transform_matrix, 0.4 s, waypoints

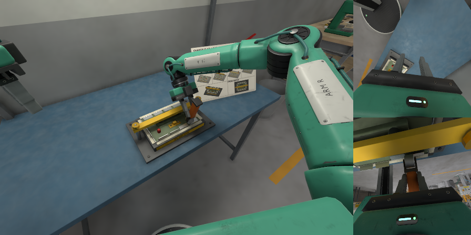R 561 -154 977, -58 -25 -78, 40 -92 0, 28. L 423 263 1202, 0 0 -100, 65 76 0, 41. Base. Head -10 45. Camera 134 -13 1396, 69 -12 -71, -17 -98 0
right matrix: 0.713 0.397 -0.577 0.561 0.307 -0.918 -0.252 -0.154 -0.630 0.002 -0.777 0.977; gripper: 0.028
left matrix: -0.756 0.655 0.003 0.423 0.655 0.756 0.001 0.263 -0.001 0.003 -1.000 1.202; gripper: 0.041
base: 0.000 0.000 0.000
head: -0.176 0.786

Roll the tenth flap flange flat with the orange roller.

right matrix: 0.640 0.395 -0.659 0.573 0.278 -0.919 -0.281 -0.149 -0.717 -0.003 -0.697 0.969; gripper: 0.000
left matrix: -0.756 0.655 0.001 0.424 0.655 0.756 0.001 0.263 0.000 0.001 -1.000 1.202
head: -0.175 0.786
